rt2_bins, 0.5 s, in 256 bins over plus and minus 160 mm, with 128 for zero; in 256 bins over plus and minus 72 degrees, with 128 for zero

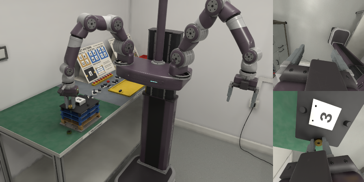R 405 -331 147, 0 0 -100, -44 90 0, 26. L 174 529 323, 0 0 -100, 0 -100 0, 94. Base. Camera 1266 546 817, -80 -42 -43, -48 88 4

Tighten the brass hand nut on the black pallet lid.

0 128 128 128 128 128 132 143 128 128 128 128 128 128 0 128 128 128
